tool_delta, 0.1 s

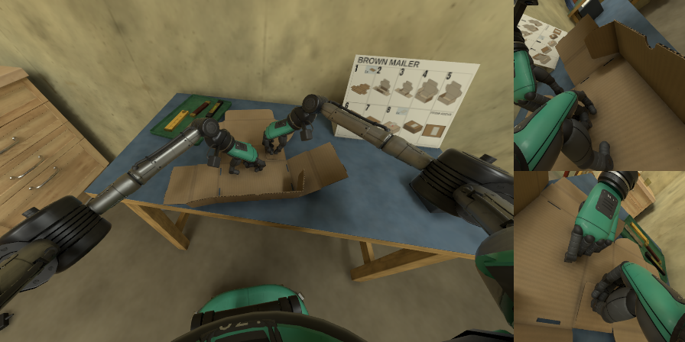R 73 448 461, 4 100 6, -98 3 18, 0, tips 15 39 123, 21 54 125, 4 55 125, -12 56 122, -28 58 109. L -24 474 377, 0 100 2, -99 1 -15, 33, tips 16 -14 109, 15 -80 110, 6 -43 74, -10 -41 66, -21 -39 60. Base. Head -9 43. Camera 1276, 2 78 63, 100 -2 0

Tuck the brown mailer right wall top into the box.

R507476471484482506503t500499501i501502501m500500500r500501500l500501500 L501499508499500500502t502500501i499496501m500500500r500500500l499500499 B500500500
